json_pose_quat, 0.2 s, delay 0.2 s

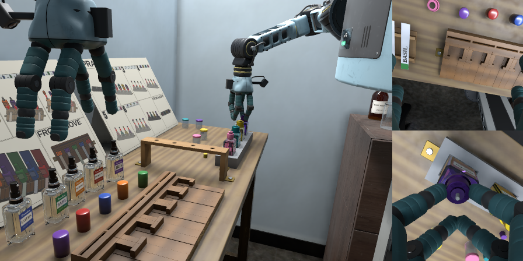R 319 -360 93, 0 0 -100, -34 94 0, 17, tips 19 -16 130, 19 17 130, -19 5 131, -19 -6 131. L 538 283 220, 0 0 -100, 0 -100 0, 112, tips 19 66 131, 19 -66 131, -19 -66 131, -19 66 131. Base. Camera 349 613 301, 11 -96 -27, -99 -13 4
{"right": {"position": [0.319, -0.360, 0.093], "rotation": [0.000, 0.173, -0.985, 0.001], "gripper": 0.017, "thumb": [0.019, -0.016, 0.130], "index": [0.019, 0.017, 0.130], "middle": [-0.019, 0.005, 0.131], "ring": [-0.019, -0.006, 0.131]}, "left": {"position": [0.538, 0.283, 0.220], "rotation": [0.001, -1.000, 0.000, 0.001], "gripper": 0.112, "thumb": [0.019, 0.066, 0.131], "index": [0.019, -0.066, 0.131], "middle": [-0.019, -0.066, 0.131], "ring": [-0.019, 0.066, 0.131]}, "base": [0.000, 0.000, 0.000]}

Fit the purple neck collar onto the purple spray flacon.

{"right": {"position": [0.319, -0.359, 0.089], "gripper": 0.003, "thumb": [0.019, -0.013, 0.129], "index": [0.018, 0.013, 0.129], "middle": [-0.019, 0.000, 0.128], "ring": [-0.019, 0.000, 0.128]}, "left": {"position": [0.538, 0.284, 0.220]}}
